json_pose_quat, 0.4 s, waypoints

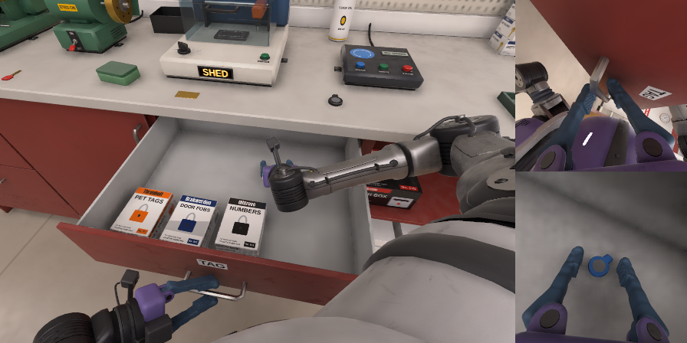R 470 -360 22, 71 -44 -55, -53 -85 -1, 56. L 276 -53 38, -4 -90 -43, 40 -41 82, 20. Camera 105 -45 525, 56 -38 -74, -57 -82 0
{"right": {"position": [0.470, -0.360, 0.022], "rotation": [0.128, 0.846, -0.243, 0.457], "gripper": 0.056}, "left": {"position": [0.276, -0.053, 0.038], "rotation": [0.518, 0.830, 0.165, -0.126], "gripper": 0.020}}

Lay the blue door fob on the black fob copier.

{"right": {"position": [0.470, -0.361, 0.019], "rotation": [0.132, 0.847, -0.241, 0.456], "gripper": 0.016}}
